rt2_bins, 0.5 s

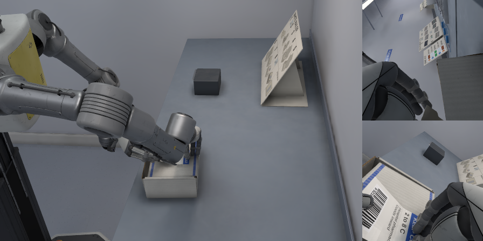R 592 -69 100, 1 7 -100, 23 97 7, 3, tips 18 44 132, 25 61 134, 7 64 135, -11 65 131. L 487 -80 118, 93 -14 -33, 3 95 -31, 23, tips 15 -29 134, 25 -67 136, 6 -69 136, -11 -63 131. Base. Camera 631 -1181 988, -4 83 -56, 100 -1 -8

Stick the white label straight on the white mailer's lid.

0 128 128 128 128 128 128 240 128 127 128 128 128 128 128 128 128 128 128 128 108 134 134 128 128 129 209 129 121 128 128 131 126 128 131 128 128 127 128 128 128 128
